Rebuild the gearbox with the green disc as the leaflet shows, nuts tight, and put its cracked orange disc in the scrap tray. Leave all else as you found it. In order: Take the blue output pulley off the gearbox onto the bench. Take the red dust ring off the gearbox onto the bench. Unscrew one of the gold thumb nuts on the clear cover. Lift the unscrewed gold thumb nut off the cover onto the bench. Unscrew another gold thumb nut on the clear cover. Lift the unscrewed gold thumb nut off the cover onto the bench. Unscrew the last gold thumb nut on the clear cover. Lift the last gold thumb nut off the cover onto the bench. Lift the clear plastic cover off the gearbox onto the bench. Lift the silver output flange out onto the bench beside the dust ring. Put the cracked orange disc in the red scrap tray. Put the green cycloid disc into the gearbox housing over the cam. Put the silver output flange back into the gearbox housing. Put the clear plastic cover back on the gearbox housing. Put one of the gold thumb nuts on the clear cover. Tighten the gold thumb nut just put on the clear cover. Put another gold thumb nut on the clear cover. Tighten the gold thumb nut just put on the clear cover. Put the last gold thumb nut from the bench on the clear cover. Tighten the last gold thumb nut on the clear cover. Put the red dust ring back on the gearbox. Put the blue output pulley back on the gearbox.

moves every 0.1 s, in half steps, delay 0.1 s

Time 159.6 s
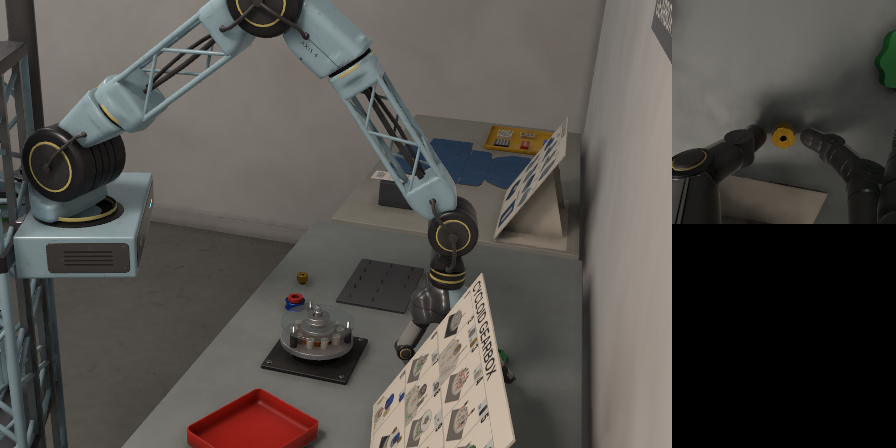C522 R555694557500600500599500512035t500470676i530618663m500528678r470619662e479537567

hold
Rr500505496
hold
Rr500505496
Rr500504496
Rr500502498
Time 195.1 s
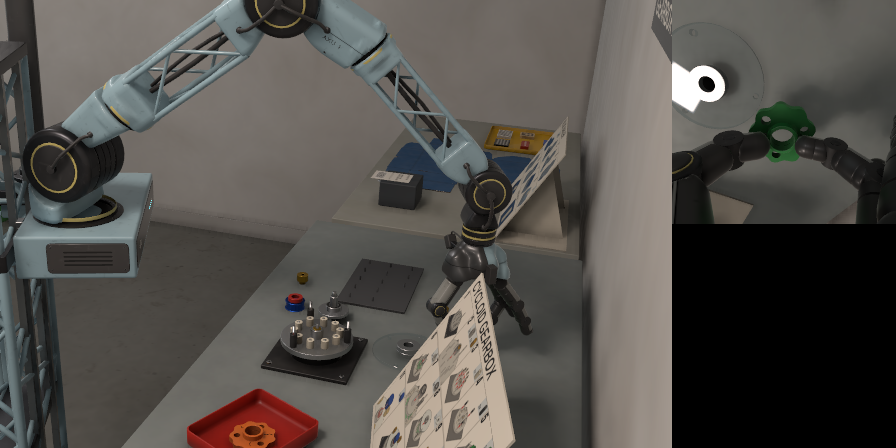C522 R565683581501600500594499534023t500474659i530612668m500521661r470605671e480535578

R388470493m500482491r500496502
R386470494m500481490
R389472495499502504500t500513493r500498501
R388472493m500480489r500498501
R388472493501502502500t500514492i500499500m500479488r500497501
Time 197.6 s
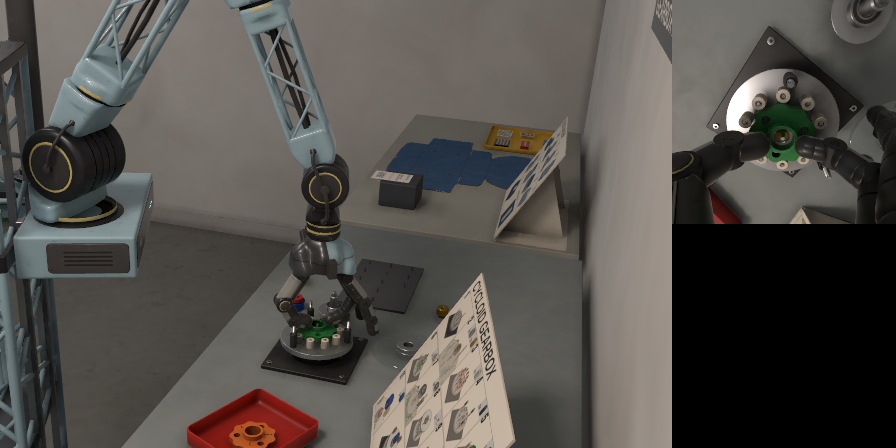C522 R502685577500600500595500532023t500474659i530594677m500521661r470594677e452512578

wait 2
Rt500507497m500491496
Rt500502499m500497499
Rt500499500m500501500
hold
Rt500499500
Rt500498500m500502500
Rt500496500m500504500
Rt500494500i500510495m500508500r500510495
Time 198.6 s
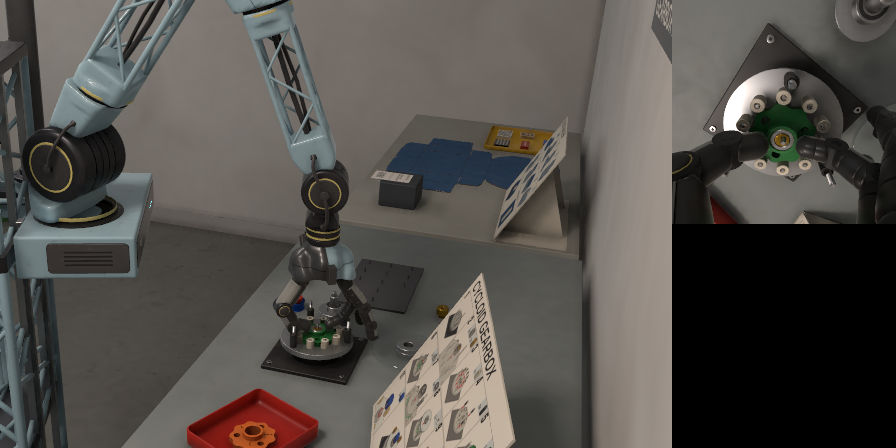C522 R502686577500600500595500532027t500472659i530594677m500523660r470594677e453512578

Rt500497500i500519489m500506500r500517491
Ri500521488m500503500r500517490
Ri500519487r500516489
Ri500513490r500514489
Rt500501500i500509493r500511491
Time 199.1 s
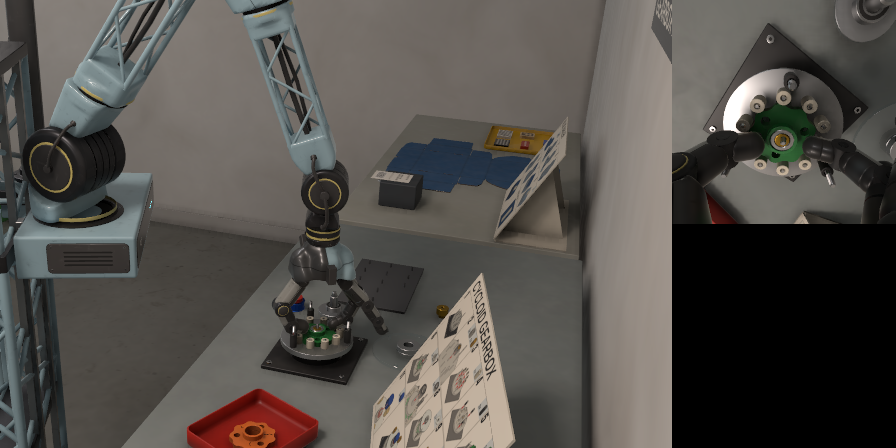C522 R502686577500600500595500532036t500469658i530619661m500528660r470617663e453512578

Rr500507494
Rr500504497
hold
R500496500
R500480500e483490498
R500462500e467478501
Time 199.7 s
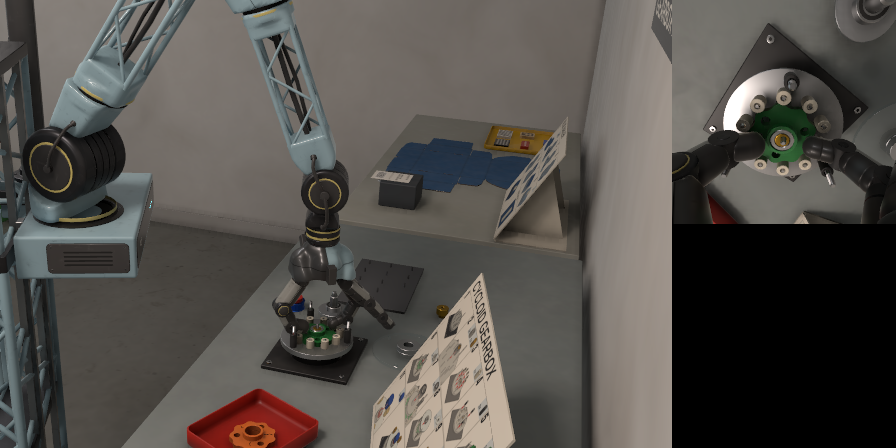C522 R502685577500600500595500532035t500470658i530624657m500528660r470625657e452512578

R501444502i500500499e452470507
R501440512500502500500e450470514
R509458541500514500500i500501499e471480529
R515482570500524500500e499494542
R520506596501532502500e522506548
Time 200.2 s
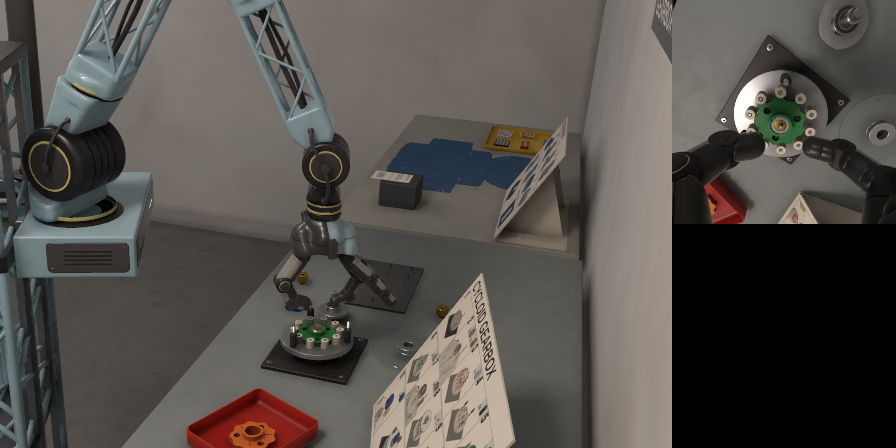C522 R503674582501600500596499526035t500470658i530625656m500528660r470625657e443506584

R521516606501534502500e533512553
R521520606500534500500e537514558
R522520602500532500500e535514561
R517516583500526500500e526512551
R510512559500520500500e518510536
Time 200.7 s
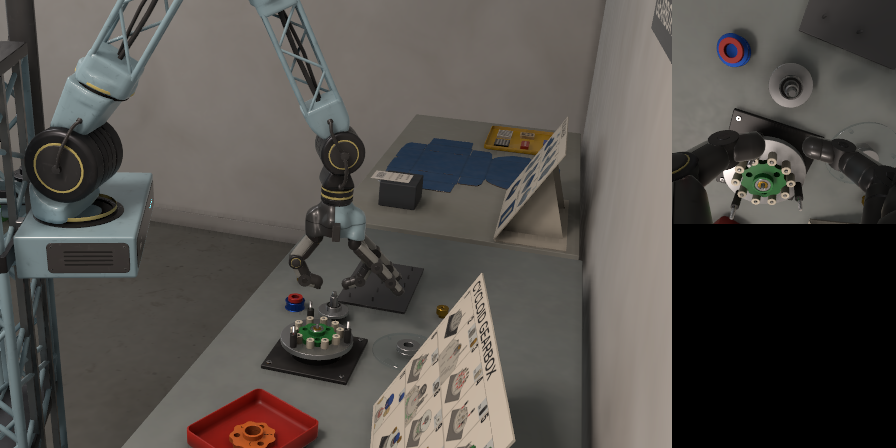C522 R508678608499600500600501498035t500470658i530625657m500528660r470625657e452509598

R507506531
R501502512
R500500500502500499500
hold
hold
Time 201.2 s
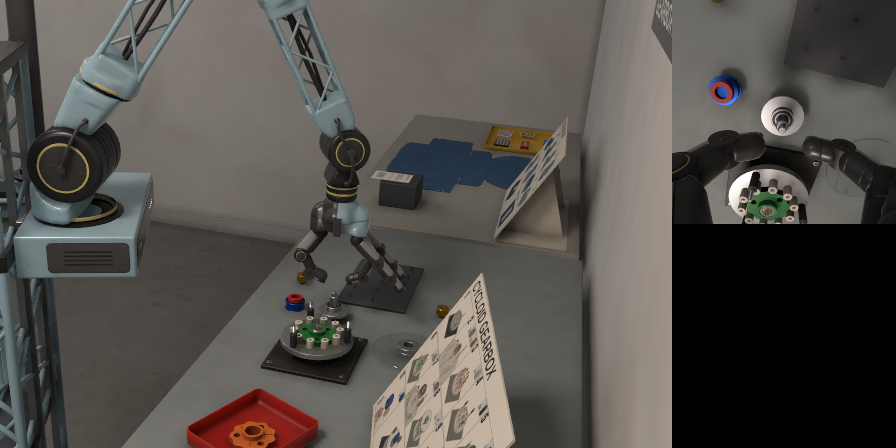C522 R509679613500600500600500491035t500470658i530625657m500528660r470625657e453510600

R500516500t500503500m500497500
R500530500t500505500m500495500
R500542500m500495500
R500540500t500501499i500499501m500498499
R498534501t500503498i500496504m500494497r500496504
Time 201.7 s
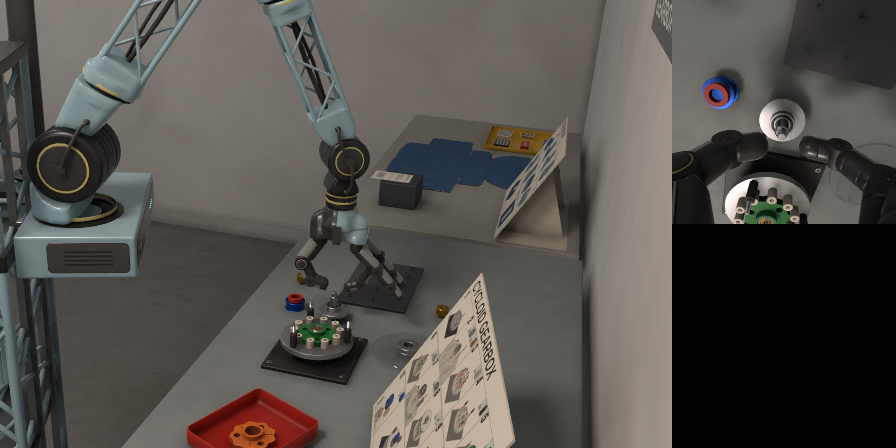C522 R509685613499600500600501491027t500474658i530625657m500524660r470625657e459514601

R500526500t500501500i500499500m500499500r500500499
Rt500500499i500499500m500497500r500499500
Rt500504498i500497502m500493498r500497503
Rt500501500i500503498m500501501r500502498
R500500500t500500501
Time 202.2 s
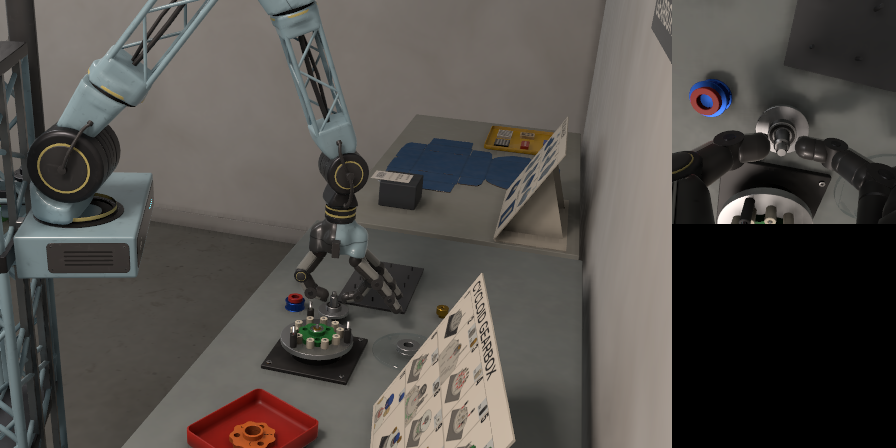C522 R509690613500600500600500491018t500476657i530622659m500518658r470623658e462516602

hold
Rt500502501m500496501
Rt500505500m500495500
Rm500495500
Rt500505500m500495500
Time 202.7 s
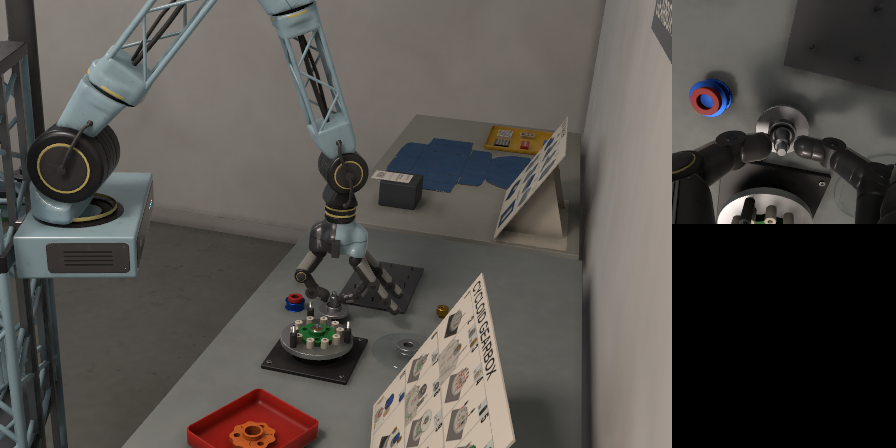C522 R509690613500600500600500491016t500478658i530625657m500518660r470619662e462516602

Rt500499500m500495500
Rt500500499m500498498
Rt500503498i500497503m500493496r500502498
Rt500507496i500493506m500490493r500498501
R500492500t500508496i500491508m500488494r500495504
R499476498t500509496i500492507m500488494r500494504
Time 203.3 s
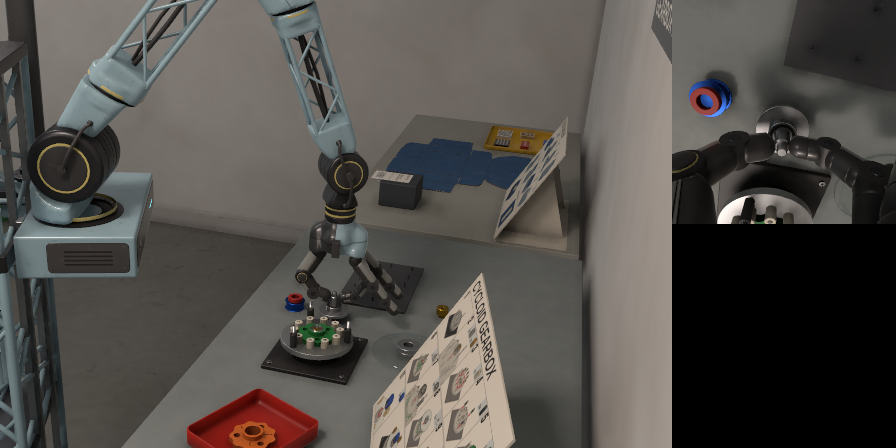C522 R509690613500600500600500491011t500480657i530619662m500514659r470614666e461516602

R498452494i500492506r500496503
R496428487500496500500i500492506m500488494r500498501
R494416471500490500500i500494504
R490416447500484500500r500501499
R485432421500480500500
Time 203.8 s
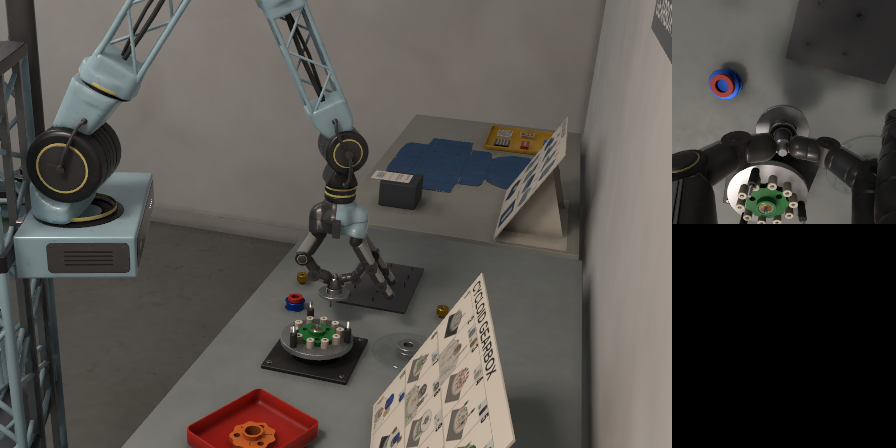C522 R509675609500600500600500496010t500481657i530608670m500514660r470605672e446506597

R480454404500474500500i500497502
R480474396501472502500i500496503
R479486394499470502500
R483500407499474502500i500499500r500504497
R485516431498480501500i500502498
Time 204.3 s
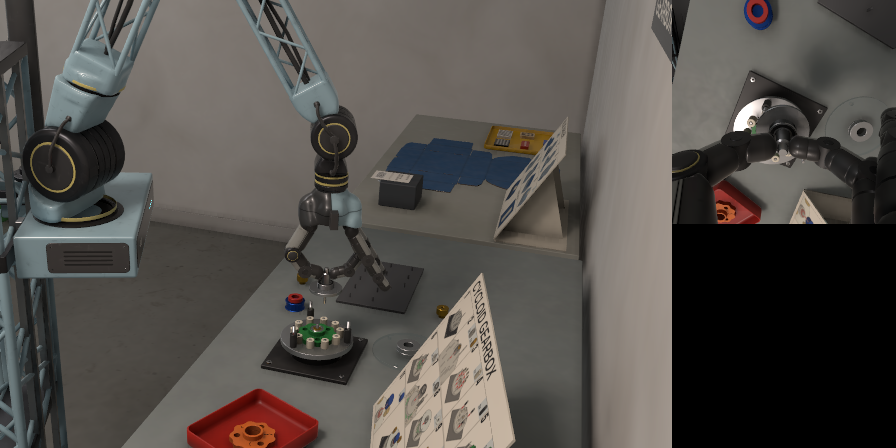C522 R504666585500600500598500519010t500481657i530605672m500514660r470604673e436503585

R491532461500488500500
R495542483
R499534496
R501518502
hold
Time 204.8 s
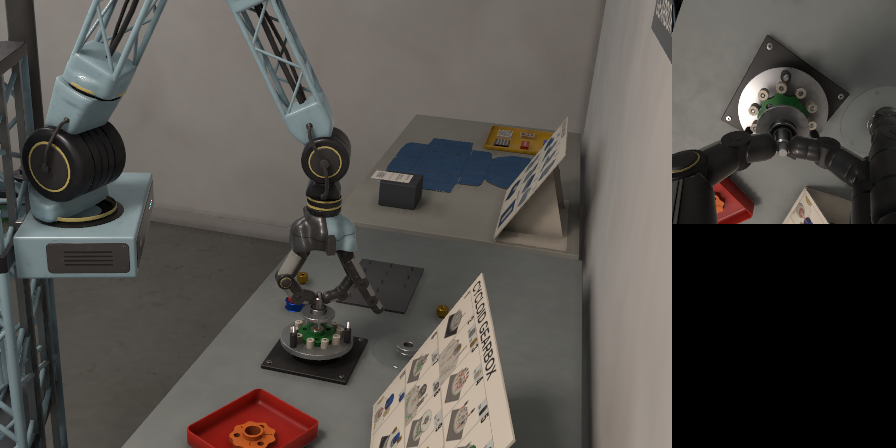C522 R502674578500600501596500526010t500481657i530601674m500514660r470602674e442506581

hold
hold
R502502499
R500506500
R499514498
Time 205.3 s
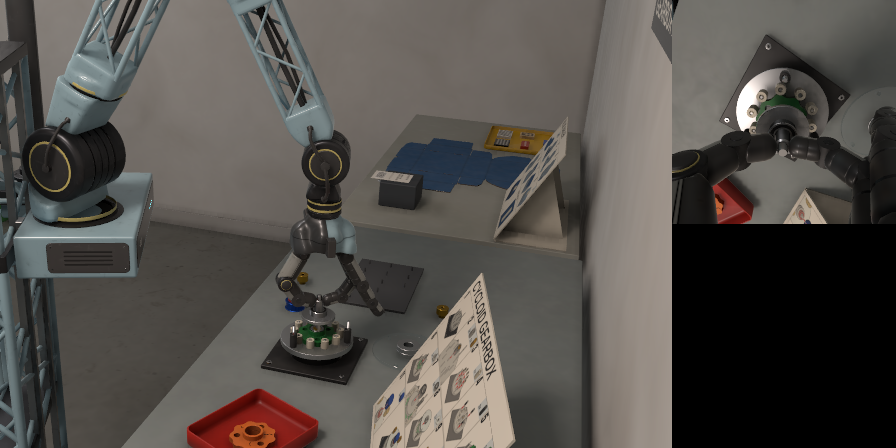C522 R502674578500600500597500526010t500481657i530601674m500514660r470602674e442506581

R499520498
R500522500
R501522502
hold
R500506500
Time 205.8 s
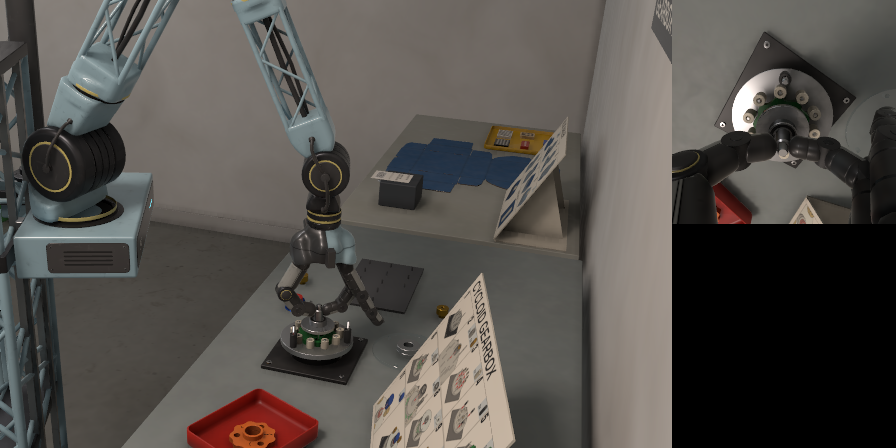C522 R502679578500600500597500526010t500481657i530601674m500514660r470602674e447508580

hold
hold
hold
Rt500504498i500503498m500493497r500503498
Rt500500501i500501500m500499500r500501500
Rt500499500m500501500
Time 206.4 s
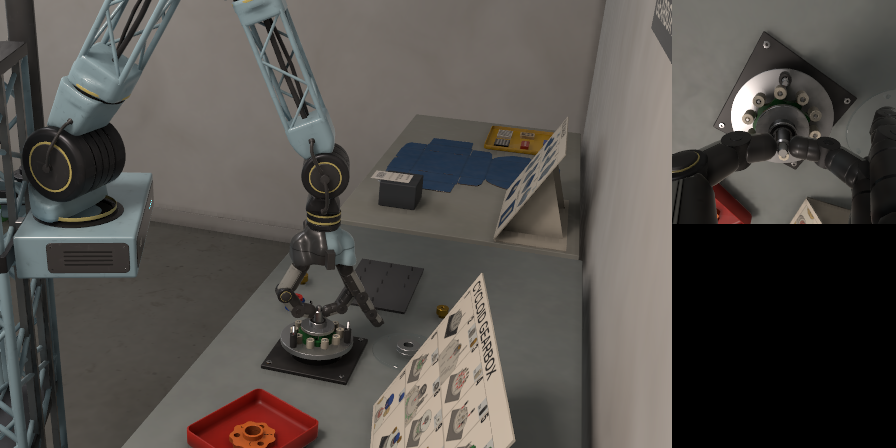C522 R502679578500600500597500526010t500481657i530601675m500515660r470601674e447508580

hold
Rt500499499m500501499
Rt500499500m500501500
Rt500495500i500505497m500506500r500505497
Rt500490500i500513491m500510500r500513491
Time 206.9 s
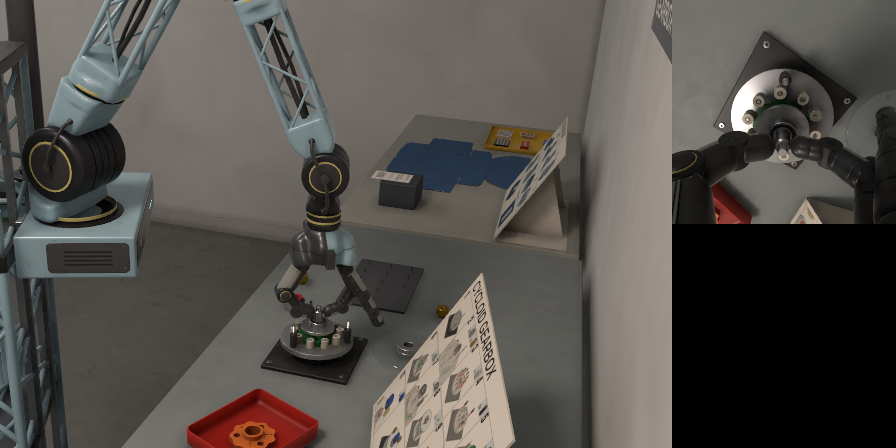C522 R502679578500600500597500526016t500478657i530603674m500518660r470603673e447508580

Rt500487501i500515489m500512500r500511493
Rt500488500i500510493m500512500r500514490
Rt500493500i500511491r500511491
Rt500497500i500509493r500509492
Rr500505496
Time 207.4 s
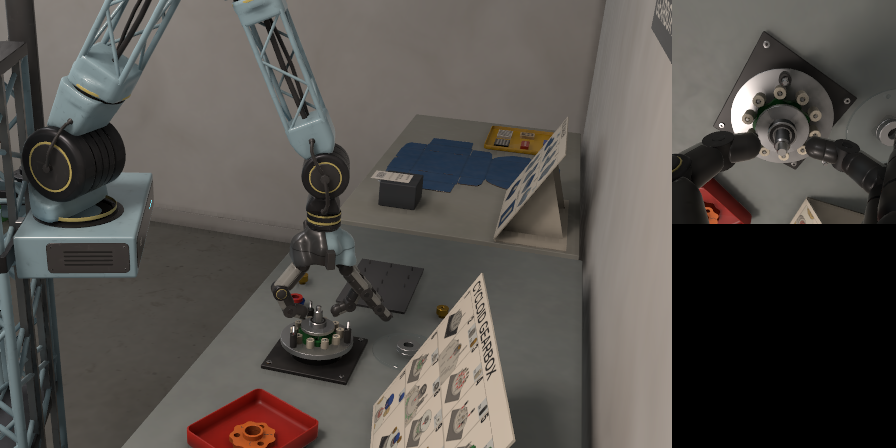C522 R502679578500600500597500526044t500465657i530620661m500532660r470619662e447508580

Rr500505496
Ri500502498r500505496
hold
R500490500i500501499r500502498
R500472500
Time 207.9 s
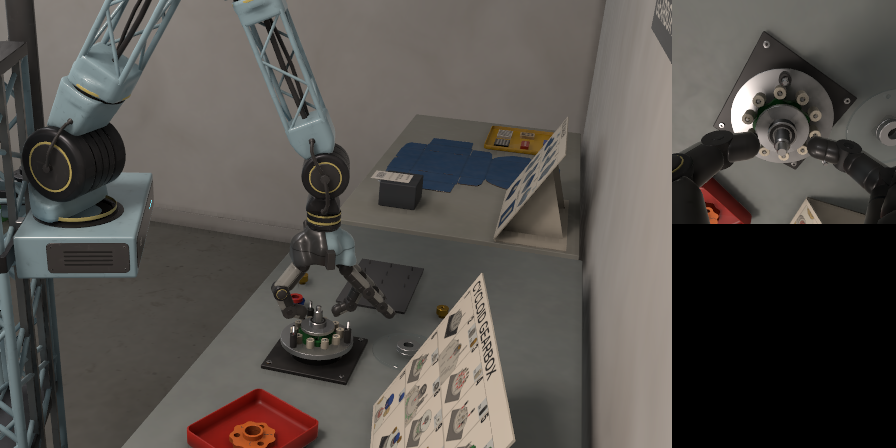C522 R502678578500600500597500526045t500465658i530624657m500533660r470623659e446508580

R502456501r500502498
R507448502500498500500r500503497
R530458504500494500500
R562480508500486500500
R591506512501480502500
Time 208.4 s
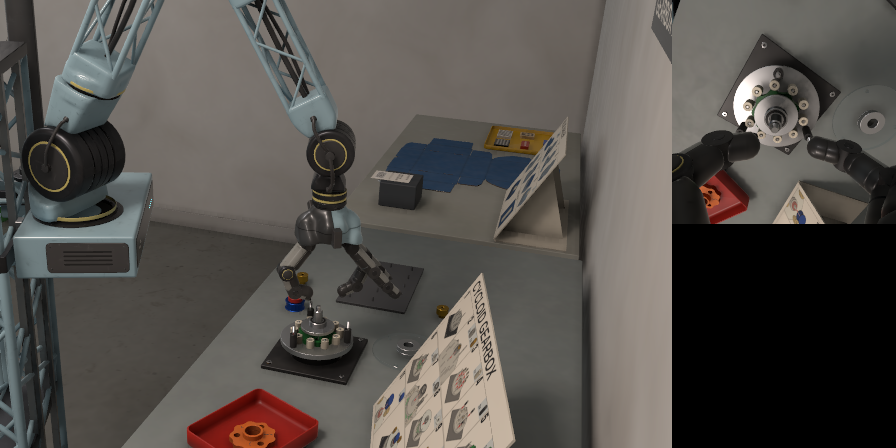C522 R508669579501600500595499531045t500465658i530624657m500533660r470622659e441505581

R606520514501476502500
R608526516500474500500
R606528516499474498500
R604536515499476498500e576556483
R595546513499478498500e576560483
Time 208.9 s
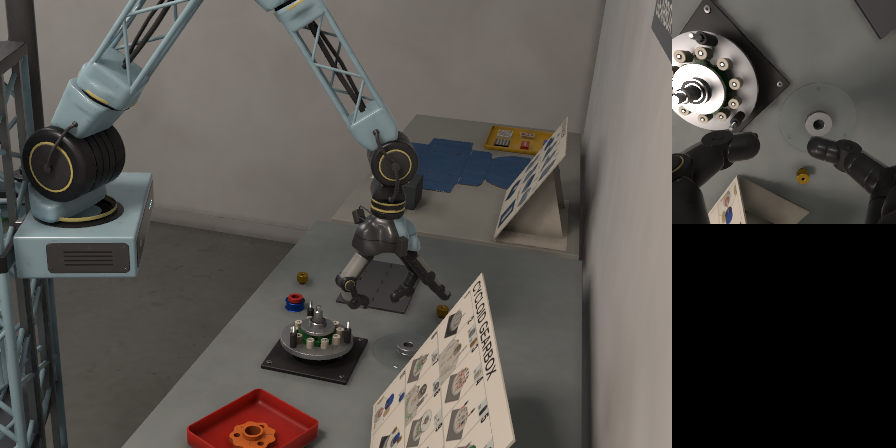C522 R535676582499600500586501550045t500465658i530625657m500533660r470622659e461518578

R573550509499484498500
R543548507499490498500
R518534503
R504516501
hold
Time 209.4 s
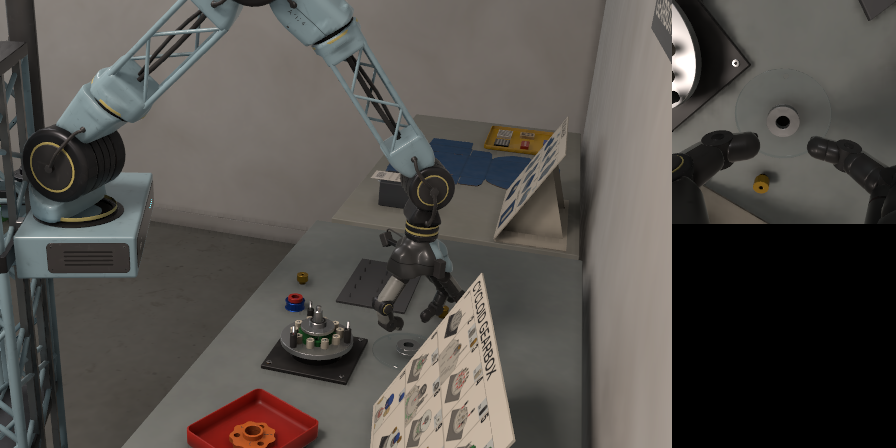C522 R545685584499600500582501557045t500465658i530625657m500533660r470622659e472527576

hold
hold
R500516500
R500530500
R500542500
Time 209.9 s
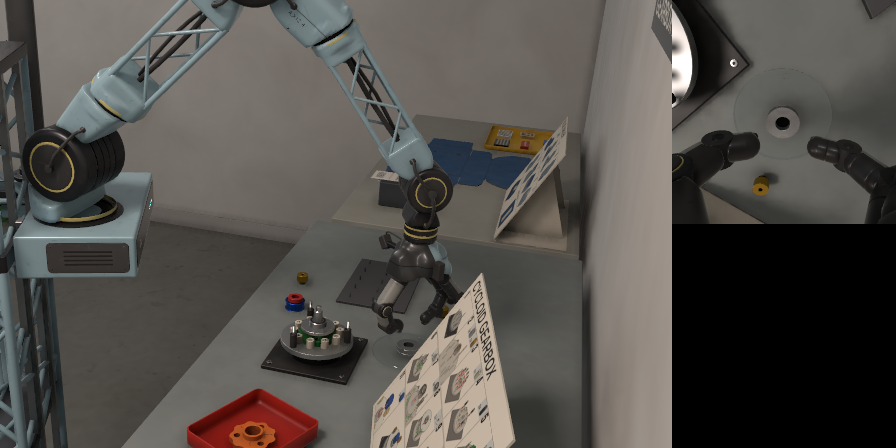C522 R545688584500600500582501557045t500465658i530625657m500533660r470622659e474529576

R500540500
R498534501
R500526500
hold
hold
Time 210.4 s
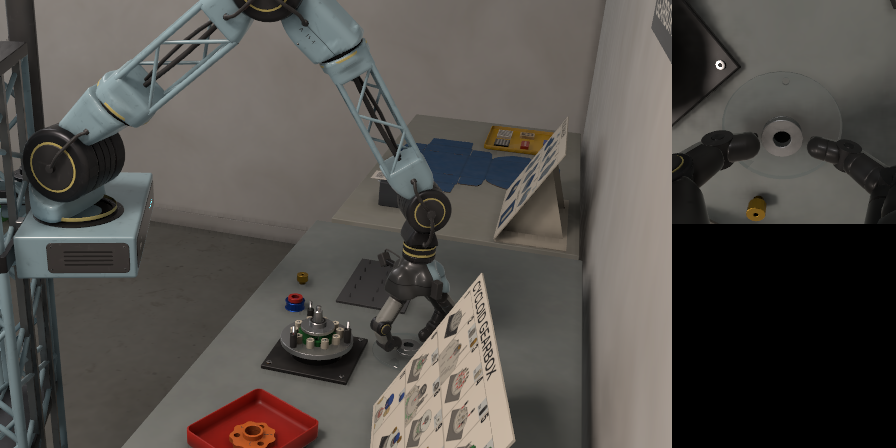C522 R545696584499600500582501557045t500465658i530625657m500533660r470622659e478533576

R500500500
hold
hold
Rt500502500m500497500r500502498
Rt500503500m500495500
Rt500504500
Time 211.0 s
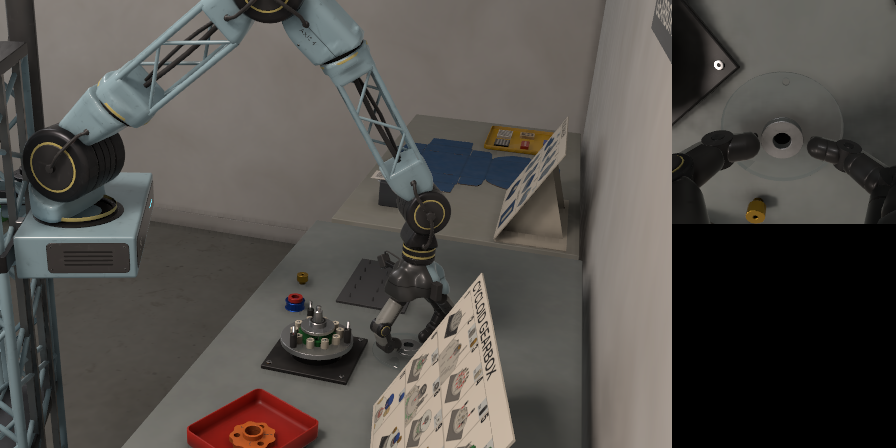C522 R545696584500600500582500557043t500465658i530625657m500532660r470622660e478533576

Rt500506500m500495500r500503497
Rm500495500
Rt500499500m500495500
Rt500500499m500497499
Rt500504498i500495504m500493497r500501499
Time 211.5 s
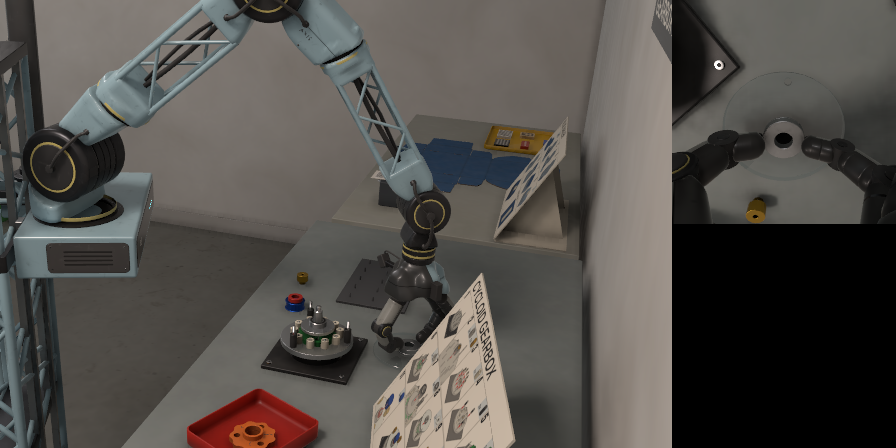C522 R545696584500600500582500557034t500469658i530625657m500526661r470621661e478533576

Rt500508497i500493506m500489495r500497502
Rt500509497i500493506m500487494r500494505
R500498500t500510496i500492506m500486493r500493505
R500496500i500492506r500495503
Rt500510496i500492506r500496503
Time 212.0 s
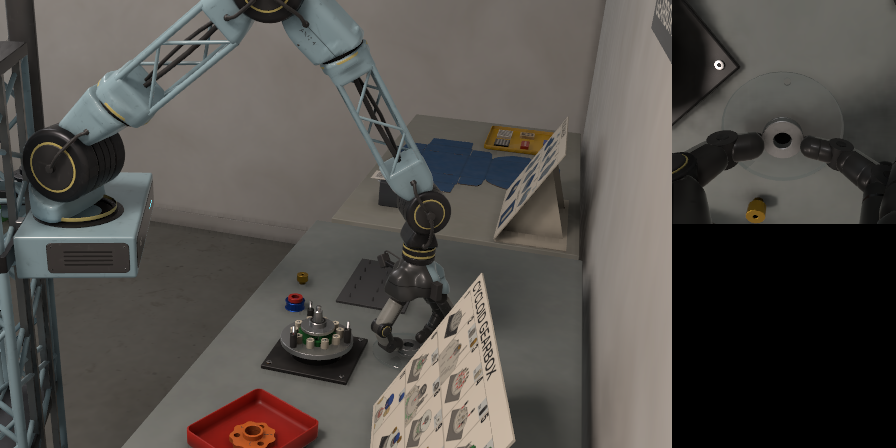C522 R545696584500600500582501557034t500469658i530615665m500526660r470612667e478533576

R500494500i500492505r500493504
R500490500i500492505r500493504
R500484500i500492505r500496502
R500480500i500492504r500495502
R500476500r500495503
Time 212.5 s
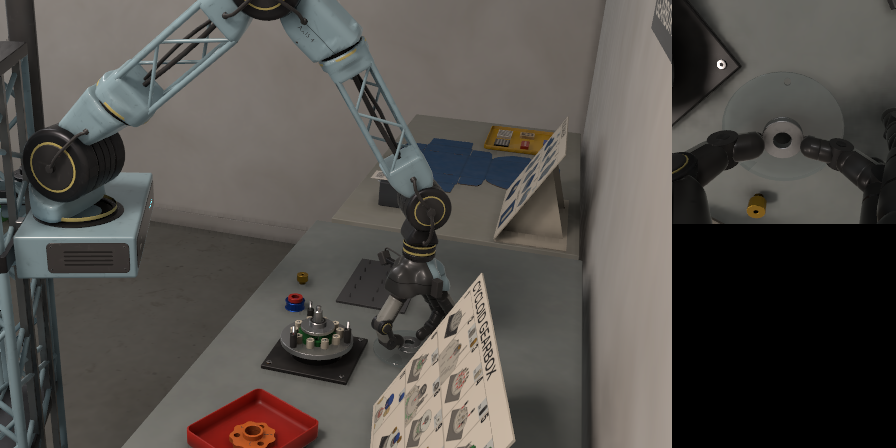C522 R545694584500600500582500557034t500469658i530604672m500526660r470604672e476531576

R499480498
R500488500i500496502r500495502
R500496500i500496502r500498501
hold
Rm500486494r500497501
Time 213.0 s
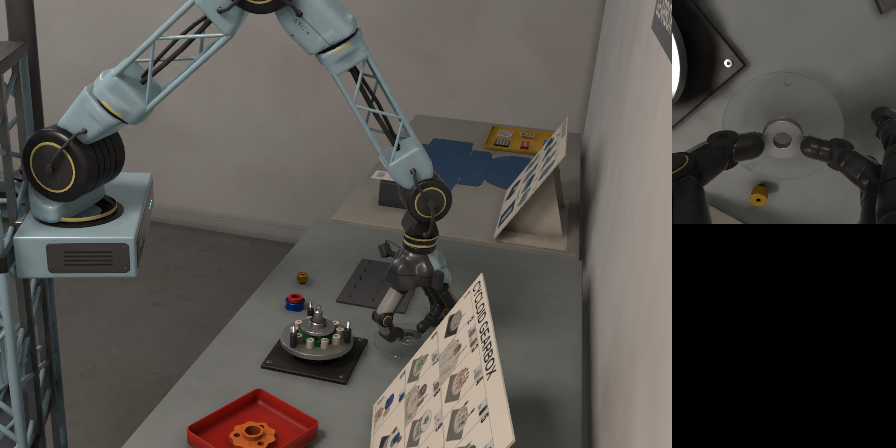C522 R545690584500600500582500557034t500469658i530596676m500526660r470598675e475530576

R498496501r500498501
R498480501
R496460499r500499500
R487434497500502500500
R472418497500506500500
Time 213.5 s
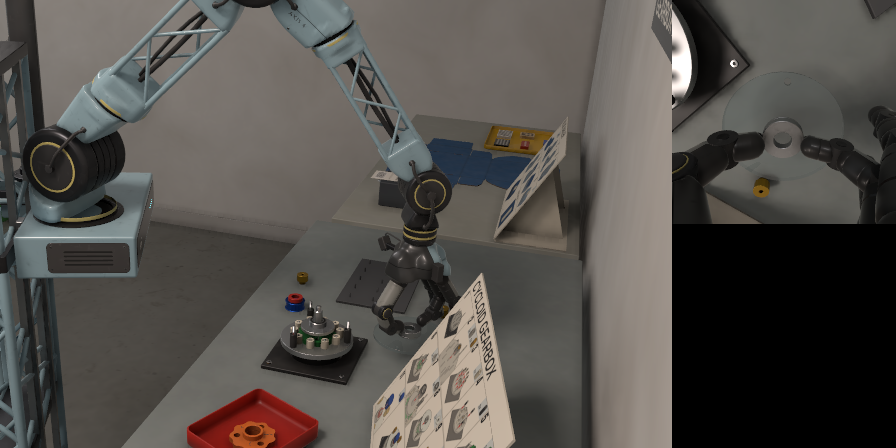C522 R544681584500600500583500557034t500469658i530595676m500526661r470594676e470525577

R448416493500512500500
R426428489500516500500
R413448487500520500500
R405464487501524502500
R398474484501524502500
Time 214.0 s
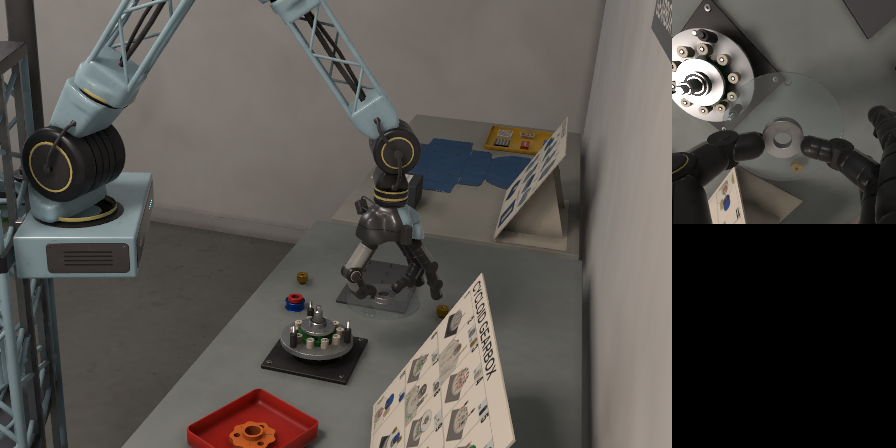C522 R526667581501600500590499544034t500469658i530595676m500526661r470594676e450510580

R396478483501524502500
R401490486501524502500
R412504489501522502500
R439520490501514502500
R467526493501508502500
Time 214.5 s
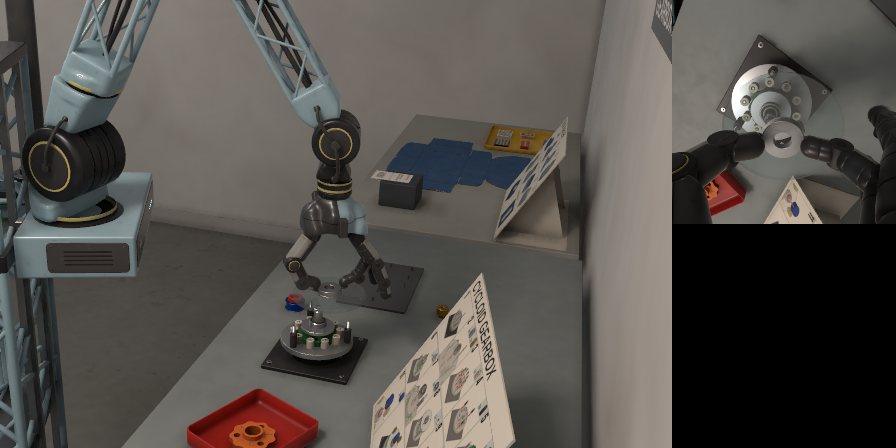C522 R504666578501600500596499527034t500469658i530595676m500526661r470594676e436503583

R487522497
hold
hold
hold
hold
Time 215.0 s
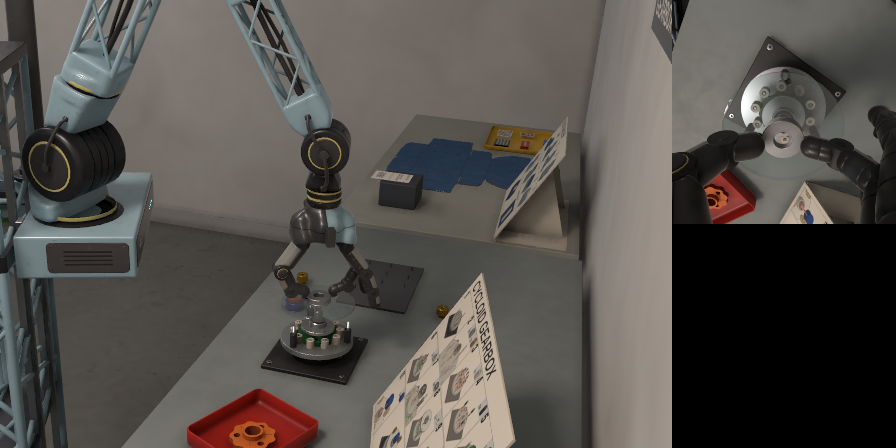C522 R502669578500600500597500526034t500469658i530595676m500526661r470594676e438504582

R501502502
R500506500
R500514500
R500518500
R500522500
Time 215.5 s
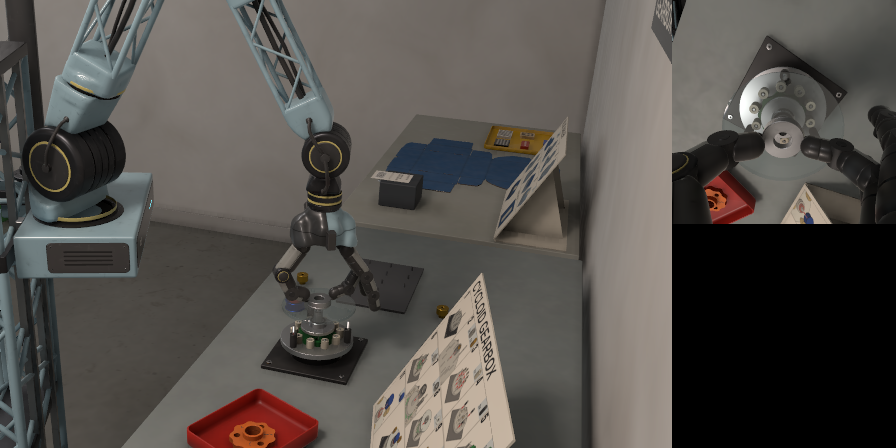C522 R502672578500600500597500526034t500469658i530595676m500526661r470594676e440505582

R500524500
R500524500
R500522500
R498522501
R498528501
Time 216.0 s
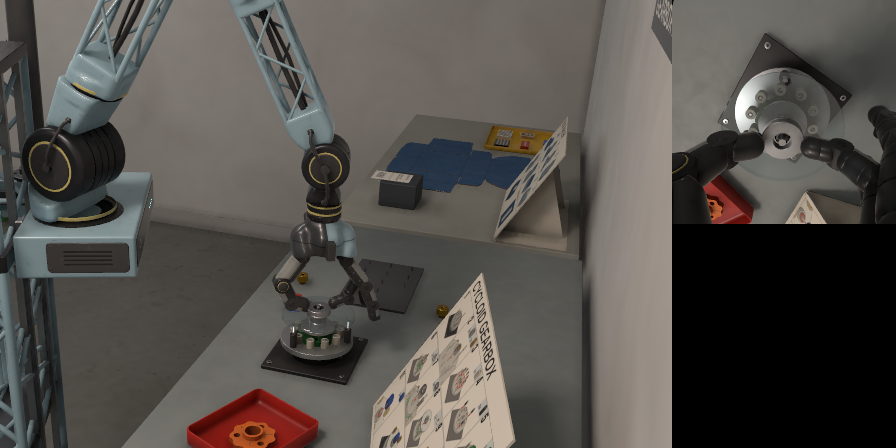C522 R502676577500600500597500526034t500468659i530595676m500526659r470594676e444507581

R499524502
hold
hold
R499508502
R499504502
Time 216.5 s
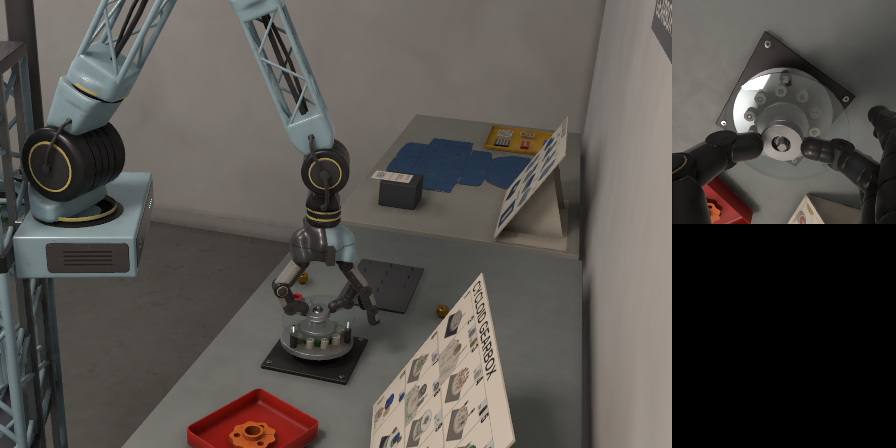C522 R502678577500600500597500526035t500468658i530595676m500526659r470594676e445508580

R499504502500500500500
R501504502500496500500
R499504502
R499504502500496500500
hold
R498504501500498500500
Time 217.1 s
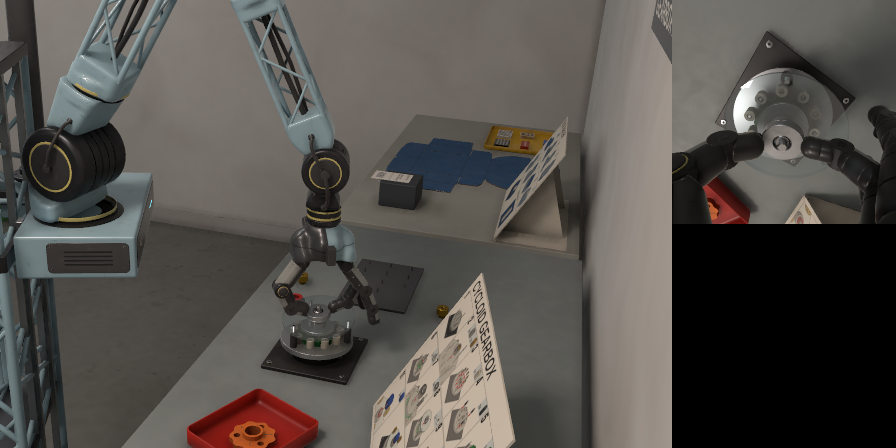C522 R502678578500600500596500529034t500469658i530595676m500526660r470594676e445508580

hold
R499504498
hold
R504502499500502500500
R504502499500504500500m500485494
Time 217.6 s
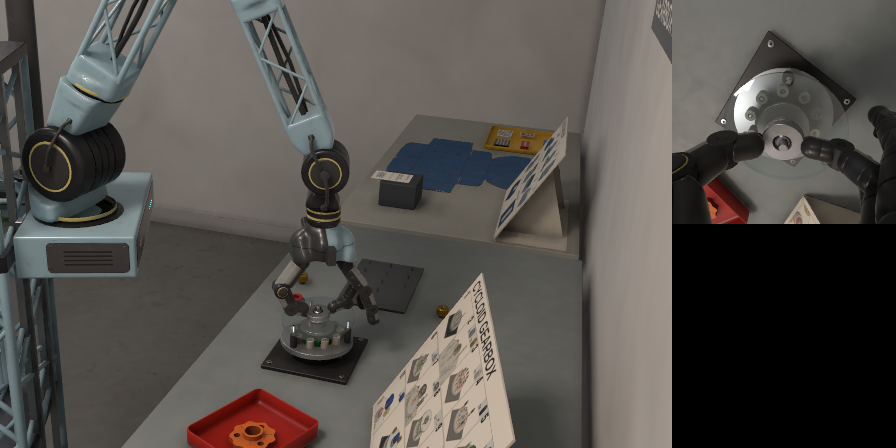C522 R502678577500600500596500529034t500469658i530595676m500526660r470594676e446508580

R504502501500506500500
R503502503500506500500
R502500506500508500500
R499500504501508498500
R499500502501508498500
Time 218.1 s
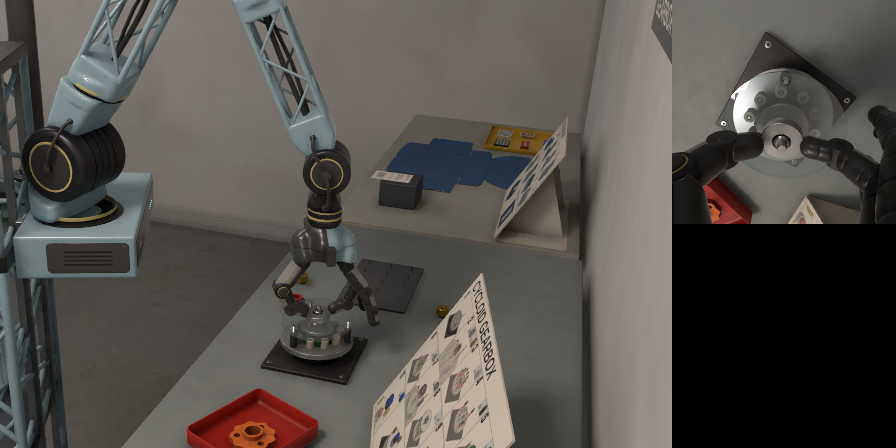C522 R502678578499600499597501525034t500468659i530595676m500526660r470594676e446508581

R498500501
R498500499500506500500
R497500497
R499498496
R501498496
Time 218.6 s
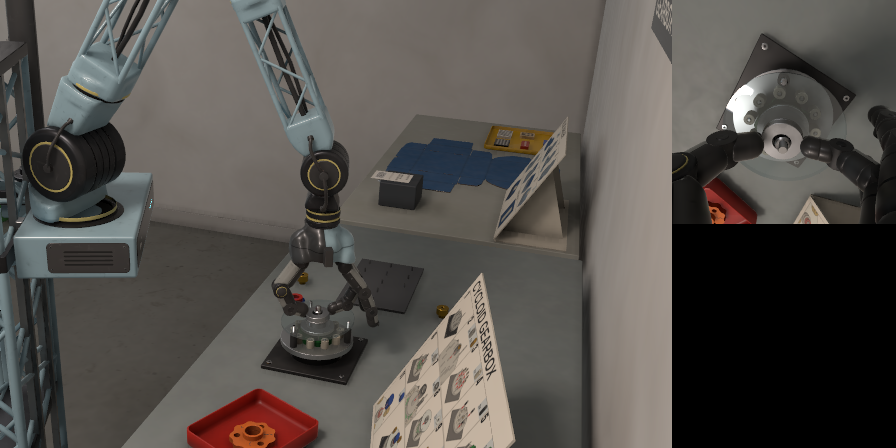C522 R502678578500600500598500522034t500468659i530595676m500526660r470594676e446508581

R503500495500500500500
R503500497500498500500
R504500499500498500500
R502500501500496500500
R503500503500496500500
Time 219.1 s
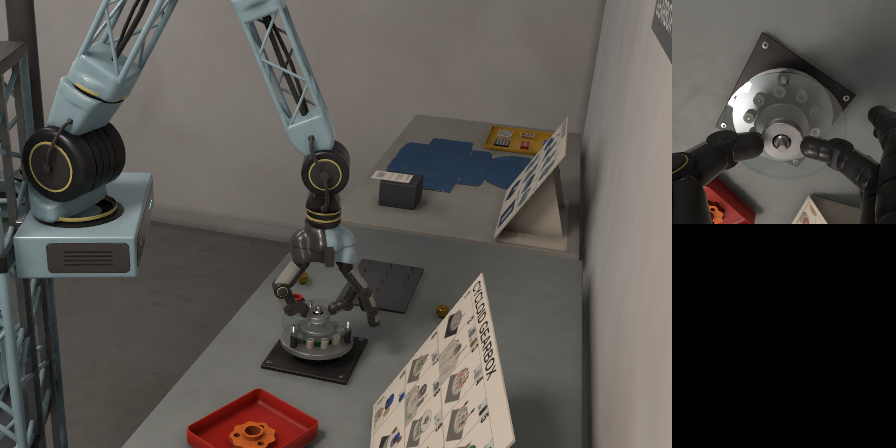C522 R502678578500600500597500524034t500468659i530595676m500526660r470594676e446508581

R501498502
R498498501
hold
R499500498
hold
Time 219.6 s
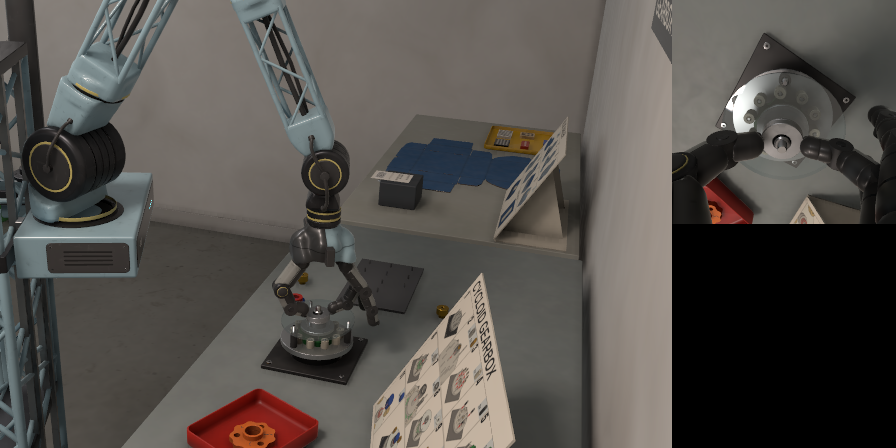C522 R502678578500600500597500525034t500468659i530595676m500526660r470594676e446508581

hold
hold
R500504500
R500508500
R500506500500498500500
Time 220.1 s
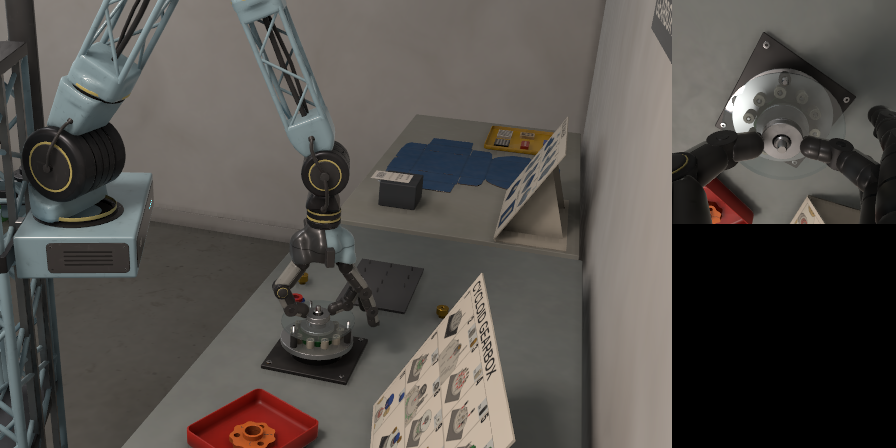C522 R502679578500600500597500525034t500468659i530595676m500526660r470594676e447508580

hold
hold
R500504500
hold
R499504498t500510496m500484492
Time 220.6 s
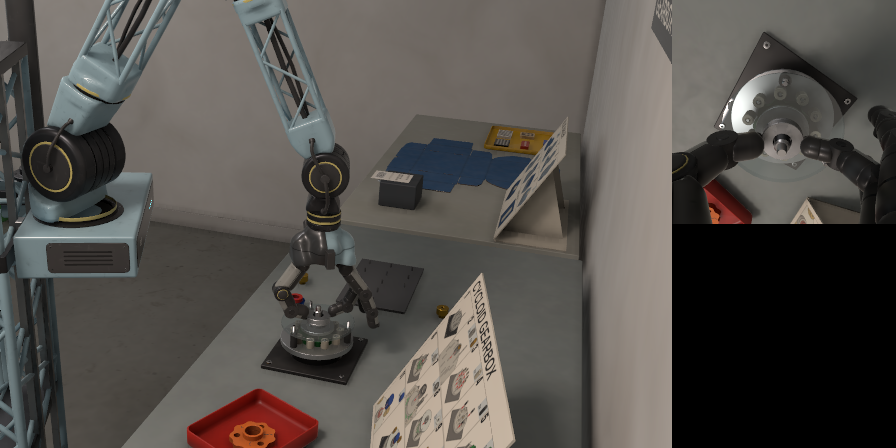C522 R502680578500600500597500526034t500469658i530595676m500526661r470594676e447508580

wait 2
R500504500t500505498m500492496
Rt500501500m500499500
Rt500499500m500501500
hold
Rt500498500m500502500
Rt500498500
Rt500494500m500506500
hold
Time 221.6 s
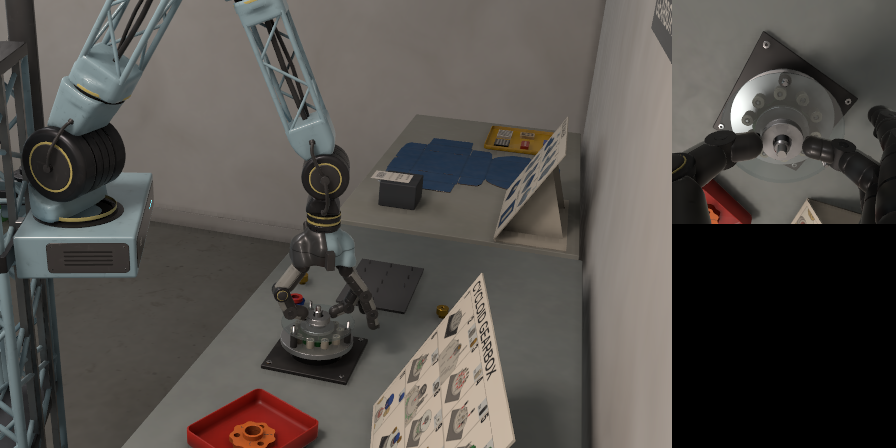C522 R502680578500600500597500526040t500466658i530595676m500529660r470594676e448509580

Rt500497500i500504498r500504498
Rt500501500i500516491r500515492
Ri500522487r500520489
Ri500519488r500520488
Ri500515489m500499500r500515489
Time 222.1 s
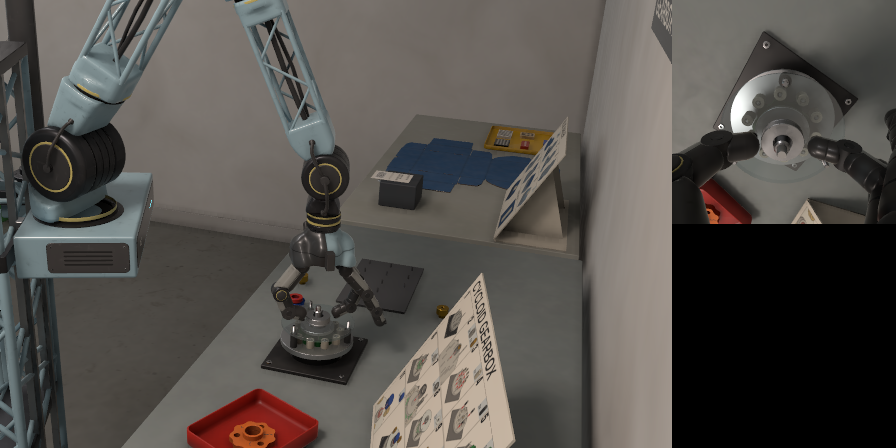C522 R502680578500600500597500526045t500465658i530615665m500533660r470613666e448509580

Ri500509493r500510492
R500492500i500506495r500507494
R500478500
R500466500i500501499e468484498
R500466500
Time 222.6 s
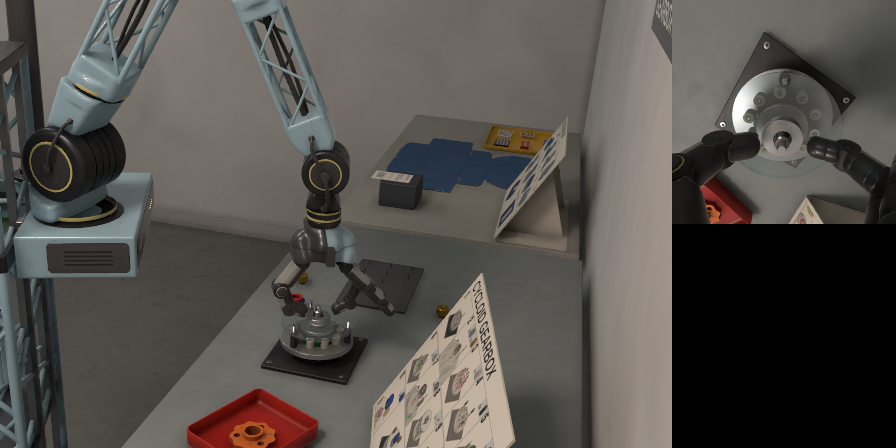C522 R502676578500600500597500526044t500465658i530623659m500532660r470624657e444507580

R500474500i500502498
R500488500
R500496500
Ri500503497
hold
hold
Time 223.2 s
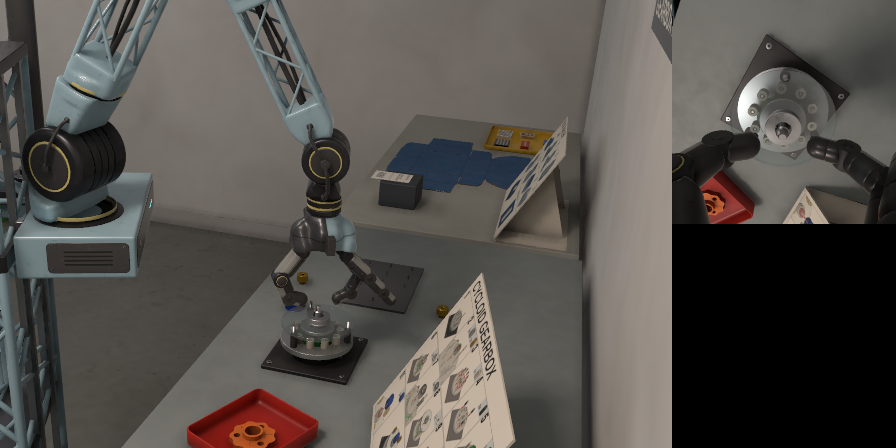C522 R502673578500600500597500526044t500465658i530622659m500532660r470624657e441505581

Rt500494507m500507506
Rt500476518m500525516
Rt500459519m500545518
Rt500454512m500548511
hold
Rt500480498m500515498
